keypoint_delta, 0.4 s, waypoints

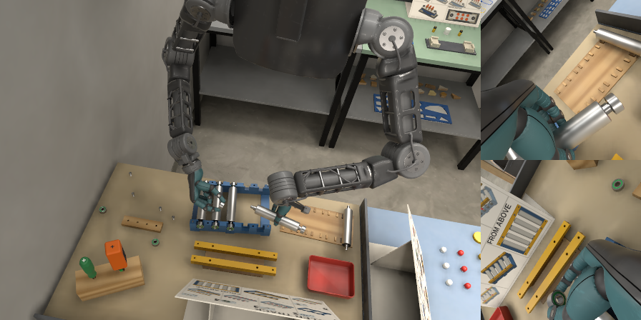R -6 1056 669, 89 26 -38, -43 76 -49, 10, tips 16 30 124, 15 65 125, 7 44 63, -10 42 56. L 185 1046 617, -17 95 -25, -42 -30 -86, 26, tips 15 -26 124, 21 -67 125, 4 -67 126, -13 -66 121. Base. Camera 1211, 5 78 63, 100 -6 0

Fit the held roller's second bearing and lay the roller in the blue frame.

R563514508497453487511440495t501511497i502488497m500500500r500500500 L500499500507505512494496486t497478493i498511497m500507498r500505499 B500500500
